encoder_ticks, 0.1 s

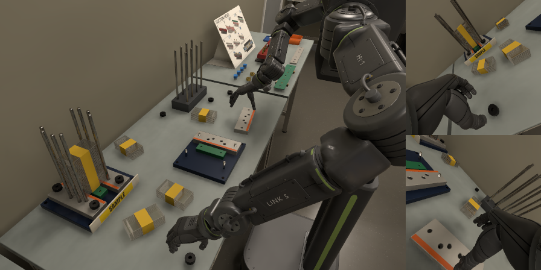R joints 61 41 -115 125 5 -73 101, 365 -97 79, 0 0 -100, 99 15 0, 81, tips 13 -9 104, 18 88 105, 3 89 105, -10 89 102, -24 87 86. L joints 84 107 -134 97 73 -3 12, 278 567 91, 0 0 -100, -99 -15 0, 44, tips 13 -11 104, 18 -67 105, 3 -67 105, -11 -68 102, -23 -70 92. Torso joints 905. Base. Camera 103 882 691, 33 -72 -61, -91 -42 1
2742,2517,739,3465,2110,1214,3194,81,13,-9,104,18,88,105,3,89,105,-10,89,102,-24,87,86,2999,3267,526,3156,2877,2011,2183,44,13,-11,104,18,-67,105,3,-67,105,-11,-68,102,-23,-70,92,905,0,0,2048

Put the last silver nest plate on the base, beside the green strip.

2707,2512,733,3446,2071,1209,3219,77,13,-5,104,18,83,105,3,83,105,-10,84,102,-24,85,88,2999,3267,526,3156,2877,2011,2182,44,13,-11,104,18,-67,105,3,-67,105,-11,-68,102,-23,-69,92,905,0,0,2048
